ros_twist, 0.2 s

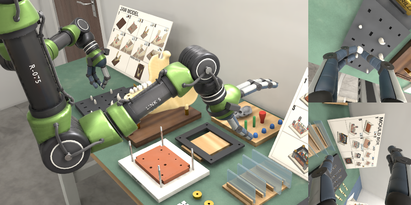R 586 -333 262, 86 -18 -48, 49 -1 87, 126, tips 0 -75 146, 12 74 147, -12 74 147. L 498 423 91, 0 0 -100, 36 -93 0, 10, tips 0 11 145, 12 -14 146, -12 -17 146. Base. Camera -93 -938 809, 45 74 -49, 82 -57 -10

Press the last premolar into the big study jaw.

right_twist: {linear: {x: 0.000, y: 0.000, z: 0.000}, angular: {x: 0.00, y: 0.00, z: 0.00}}
right_gripper: {position: 0.126}
right_thumb: {thumb_x: 0.000, thumb_y: 0.000, thumb_z: 0.000}
right_index: {index_x: 0.000, index_y: 0.000, index_z: 0.000}
right_middle: {middle_x: 0.000, middle_y: 0.000, middle_z: 0.000}
left_twist: {linear: {x: -0.001, y: -0.182, z: 0.119}, angular: {x: 0.00, y: 0.04, z: 0.07}}
left_gripper: {position: 0.000}
left_thumb: {thumb_x: 0.000, thumb_y: 0.000, thumb_z: 0.000}
left_index: {index_x: 0.000, index_y: 0.000, index_z: 0.000}
left_middle: {middle_x: 0.000, middle_y: 0.000, middle_z: 0.000}
cmd_vel: {linear: {x: 0.000, y: 0.000}, angular: {z: 0.00}}
